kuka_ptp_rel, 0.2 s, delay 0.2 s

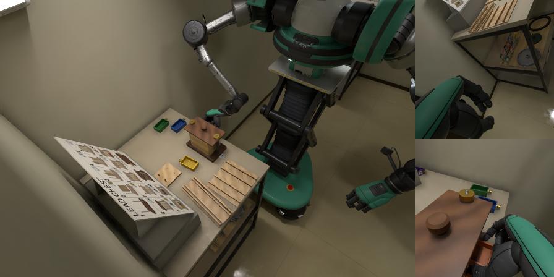R joints 76 42 -125 115 -151 94 12, 382 -236 848, 47 2 -88, 4 -100 0, 30, tips 15 16 124, 15 78 126, 6 43 72, -10 41 63, -22 40 57. L joints -33 38 26 106 75 -61 -56, 306 409 845, 0 0 -100, -80 60 0, 13, tips 15 -33 124, 24 -61 125, 7 -61 125, -10 -40 66, -21 -39 60. Torso joints 366. Base. Camera 862 297 1672, -41 -48 -78, -67 74 -9

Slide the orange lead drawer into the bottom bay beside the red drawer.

R: PTP_REL {A1 -0.59, A2 0.32, A3 -0.47, A4 1.44, A5 -0.50, A6 1.45, A7 1.31}
R: GRIP(30.2)
R: SET_ring({ring_x 0.0, ring_y -0.4, ring_z 0.9})
